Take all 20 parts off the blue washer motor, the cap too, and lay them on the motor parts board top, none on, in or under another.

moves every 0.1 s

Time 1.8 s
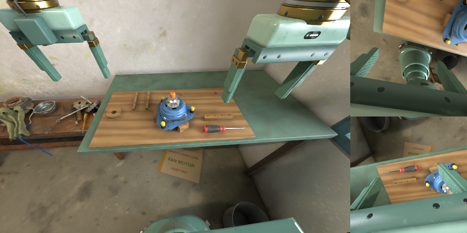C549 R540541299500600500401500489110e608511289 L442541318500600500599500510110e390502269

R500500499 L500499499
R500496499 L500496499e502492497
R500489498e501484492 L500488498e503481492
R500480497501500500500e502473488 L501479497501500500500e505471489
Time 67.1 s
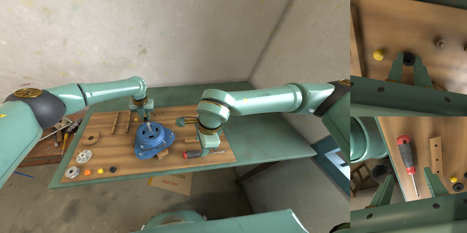C549 R524608303500600500490500599058e597548304 L460627354500600500600500502031e420549298

R499517499500499500500 L500498499
R499528500 L500490499
R500535500 L501479498500500500522
R500532500 L504467493500499497500e488477498
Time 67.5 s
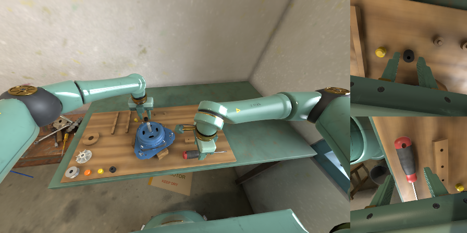C549 R524619303501600500489500599058e596554303 L461623354500600500600500502041e419546297

R500525500 L507460486500499494500
R500518499 L511458478501499490500
R500512499 L515459471501499487500
L516459468500499486500
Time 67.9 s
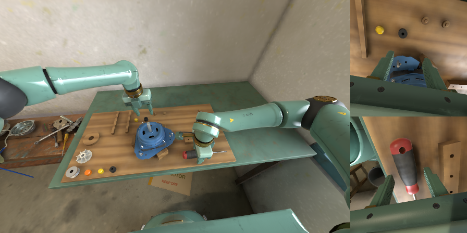C549 R524628303500600500489500599058e595559302 L465606345513599502599487504056e407536294

R500501499500500500460 L517459467500498486500
R500500499500500500460 L517458467500498485500
R500500500500500500460 L517458468500499485500
R500499499500500500490 L517458468500499485500
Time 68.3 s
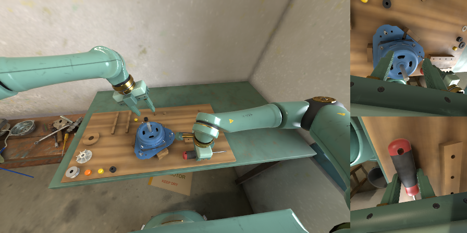C549 R524628304500600500489500599031e595559302 L472589332534594504594466506056e395530286

R500499499500500500490 L517457468500499485500
R500500500500500500490 L517457467500498485500
L516458468501498486500
L516458468501499486500
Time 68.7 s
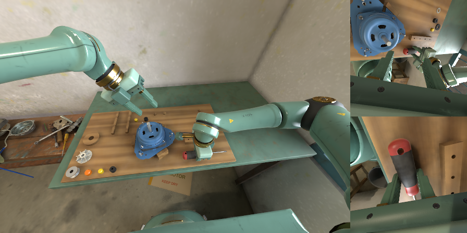C549 R524628303500600500489500599031e595559302 L478573320550586506586450508056e387526279

L515460470500499486500
L512469476500499488500
L509478484500500492500e493494491
Re501504499 L505488492500500496500
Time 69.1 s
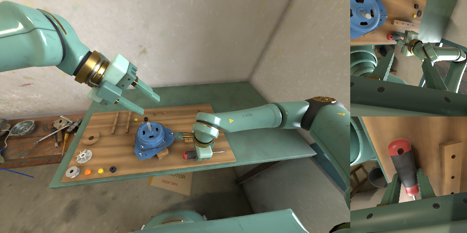C549 R524629304500600500489500599031e595559302 L483557308565576508575435508056e382523273

hold
hold
hold
R500490499
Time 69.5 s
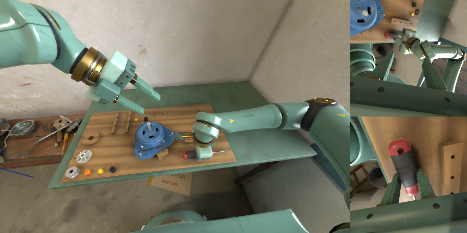C549 R524628303500600500489500599031e595560302 L484556308566575508574434508056e382523273

R500479499
R497467501500500501500
R493461502500500504500
R488462504499500511500
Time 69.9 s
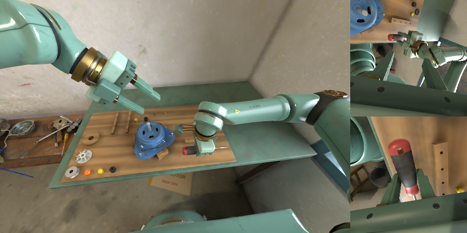C549 R523616304497600500489500599031e596554303 L484556308566575508574434508056e382523273

R484468505497500519500
R481470506497499523500
R479468507497500524500
R477466507497500524500
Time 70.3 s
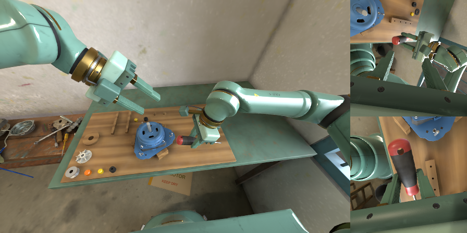C549 R515602307468595496489500599031e604554298 L484556308566575508574434508056e382523273

R477466508497500524500 L501501499
R478466508498500524500 L507507500
R480467507498500523500 L514515501
R484474506498500518500 L523525503
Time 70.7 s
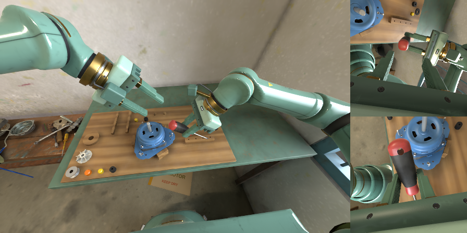C549 R507589310441581494489500599031e608558294 L486558308566575508575434508056e384524275

R489482504498500512500 L529532503
R494491502499500507500 L529533503
L526530503
L521523502
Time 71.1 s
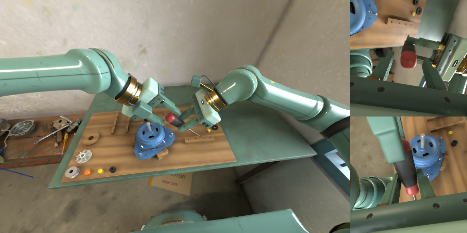C549 R502583311430571492489500599031e608560293 L497571309566575507575434508056e393529284

L516518502
L513514501
L511512501
R500499499 L506507500
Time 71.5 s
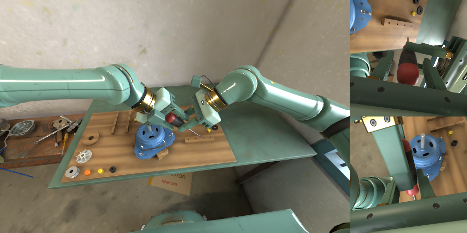C549 R503583311430571492489500599031e608560293 L505579310566575507574434508056e398532288

L502502500500500500460
L500499499500500500460
L500499499500500500464
hold
hold
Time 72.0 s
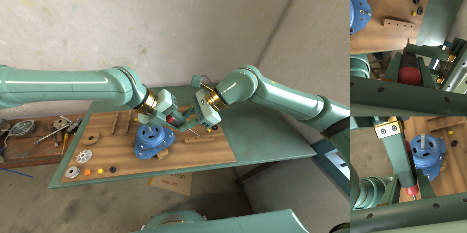C549 R503583311430571492489500599031e608560293 L505580310566575507575434508029e399532289

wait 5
R500500500500500500527
hold
hold
hold
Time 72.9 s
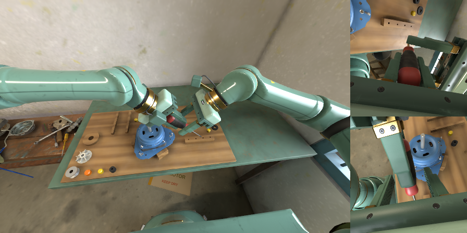C549 R503583311430571492489500599058e608560293 L505580310566575507575434508029e399532289

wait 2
R503496499
R510489500
R521481502
R532475503
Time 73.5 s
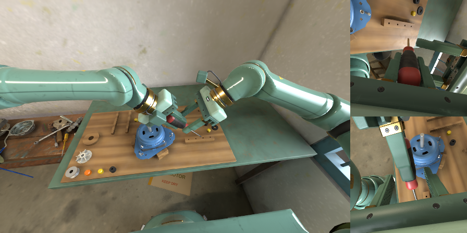C549 R507579312430571492489500599058e612558291 L505580310566575507575434508029e399532289

R540478504 L498497500500501503500
R545487504 L493494500500503509500
R543495504 L487489499501506518500
R533498503 L482482499501509526500
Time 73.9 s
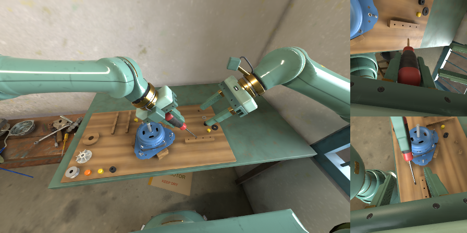C549 R525572314429570492489500599058e623552280 L502578310555583505583444504029e401526289

R520499502 L478478499500511532500
R508500501 L475476500500511534500
R502501500 L477479500501514530500
L483486500501520524500
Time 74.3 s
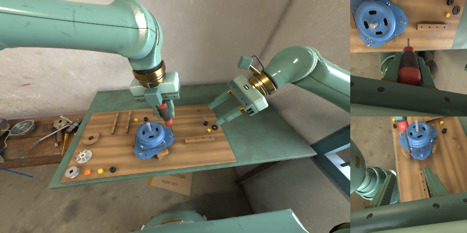C549 R530572314429570492489500599058e625551276 L494570310518598500598482491029e415506289

L489494500502526516500
L495499500501531507500
L498503500500534502500
L499505500500535500500
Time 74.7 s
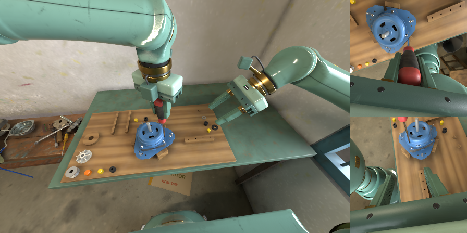C549 R530572314430571492489500599058e625551276 L490568310500600500585500447029e420507291

L499505499500536500500
L500505499500536500500
R500499499 L500506500500535500500
L500506500500535500500
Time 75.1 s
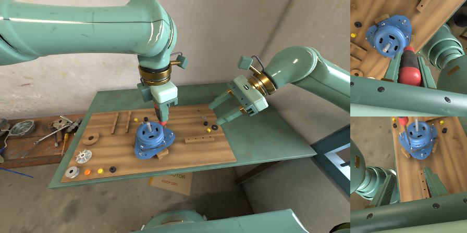C549 R530572314430571492489500599058e625551276 L490571310500600500545500411029e419515294

L500505499501534500500
L500505499501534501500
L500505499500529501500
L500503500500522500500
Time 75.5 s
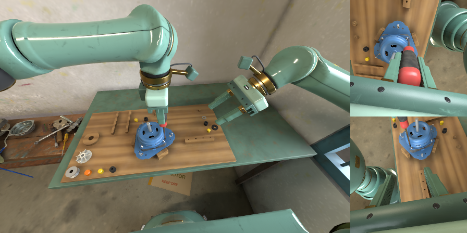C549 R530572314430571492489500599058e625551276 L490573310500600500503500400029e419522296

L500502500500513500500
L500500499500505500500
L500500499500501500500
hold
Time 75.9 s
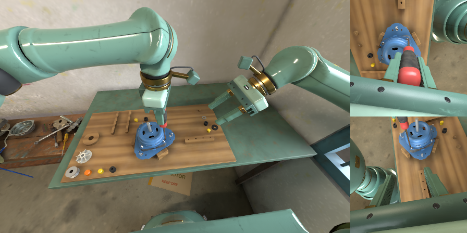C549 R530572314430571492489500599058e625551276 L490574310500600500486500401029e418524296

hold
L498500500
L494501501
L494503502
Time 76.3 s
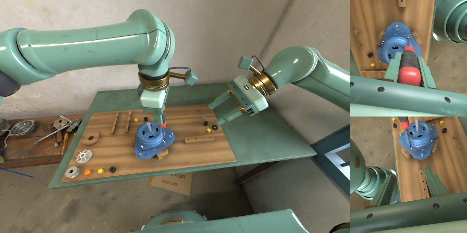C549 R530572314430571492489500599058e625551276 L488574311500600500486500401029e417525296

L496507501
L499509500
L500509499
L500507499
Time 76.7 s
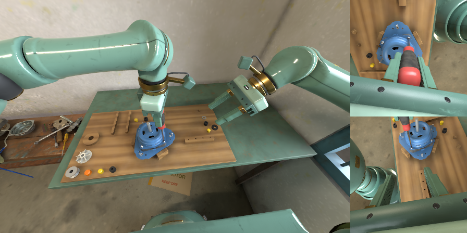C549 R530572314430571492489500599058e625551276 L488577311500600500486500401029e417527296

hold
L500503500499497500500
L500502500499490500500
L501501499500478500500
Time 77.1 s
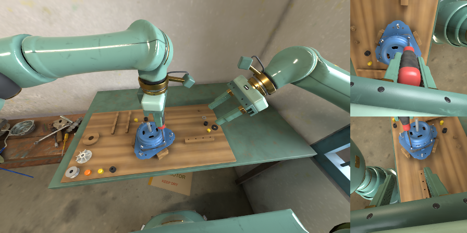C549 R530572314430571492489500599058e625551276 L488577311500600500497500400029e417526296

L501501498500466500500
L501501498500458500500
L501501499500454500500
L501501499500454500500
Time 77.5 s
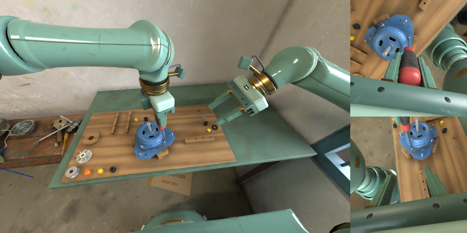C549 R530572314430571492489500599058e625551276 L488577311500600501548501412029e417518295

L501501499500454499500
L501501499500454499500
L502501499499454499500
L502500500499464500500
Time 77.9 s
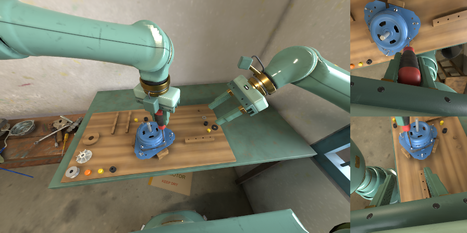C549 R530572314430571492489500599058e625551276 L489577311499600500595501468029e420509292

L501500499500482500500
hold
hold
hold
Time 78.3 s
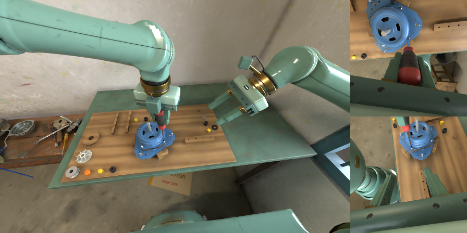C549 R530572314430571492489500599058e625551276 L489577311499600501597501477029e420507291

L500497500499507500500
L500495499499517500500
L500496499499533500500
L499498500500549500500
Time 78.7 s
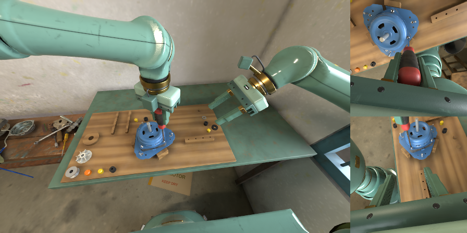C549 R530572314430571492489500599058e625551276 L489576311500600500583500444029e419510292

L499499500500556500500
L499500500500557500500
L499500500500558500500
L499500501500558501500
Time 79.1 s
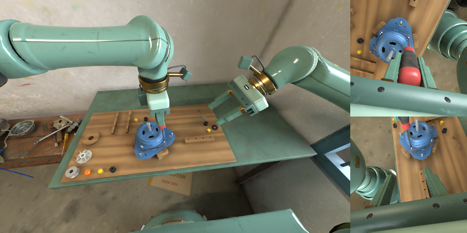C549 R530572314430571492489500599058e625551276 L488576311500600500522500402029e417520295

L499500501500557501500e501527506
L500500501500558500500
L500500500500557500500
L500500500500557500500
